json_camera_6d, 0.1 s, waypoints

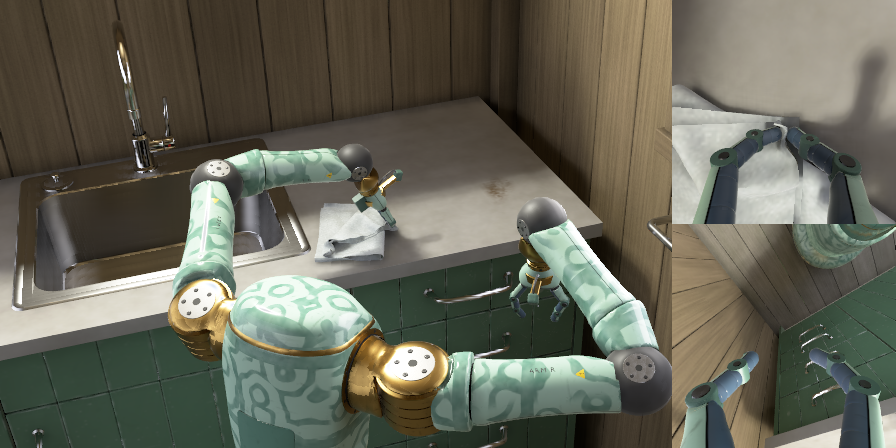R 298 133 1398, 10 79 60, -96 -8 26, 36, tips 0 -24 97, 0 23 97. L 100 -5 1776, 40 59 70, 44 55 -71, 3, tips 0 7 95, 0 -6 95. Camera 1856, -7 -85 -52
{"right": {"position": [0.298, 0.133, 1.398], "rotation": [-0.258, 0.604, -0.754, -0.961, -0.080, 0.264], "gripper": 0.036, "thumb": [0.000, -0.024, 0.097], "index": [0.000, 0.023, 0.097]}, "left": {"position": [0.100, -0.005, 1.776], "rotation": [0.805, -0.591, 0.041, 0.439, 0.548, -0.713], "gripper": 0.003, "thumb": [0.000, 0.007, 0.095], "index": [0.000, -0.006, 0.095]}}

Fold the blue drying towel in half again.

{"right": {"position": [0.298, 0.133, 1.398], "rotation": [-0.258, 0.604, -0.754, -0.961, -0.080, 0.264], "gripper": 0.036, "thumb": [0.000, -0.023, 0.096], "index": [0.000, 0.023, 0.096]}, "left": {"position": [0.100, -0.003, 1.779], "rotation": [0.803, -0.589, 0.090, 0.428, 0.466, -0.774], "gripper": 0.000, "thumb": [0.000, 0.006, 0.095], "index": [0.000, -0.006, 0.094]}}
